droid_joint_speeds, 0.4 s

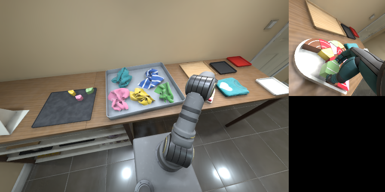R joints 29 42 -25 87 29 18 -11, 451 -418 75, 2 -1 -100, 57 -82 2, 41, tips 13 9 104, 17 63 106, 4 63 105. Torso joints 563. Base. Head -10 52. Camera 14 145 678, 61 -11 -79, -17 -98 0

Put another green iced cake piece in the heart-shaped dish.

[0.03, 0.04, 0.04, 0.00, 0.02, -0.05, -0.02, 0.67, 0.000, 0.000, 0.000, 0.000, 0.000, 0.000, 0.000, 0.000, 0.000, 0.000, 0.000, 0.000, 0.000, 0.00, 0.00]
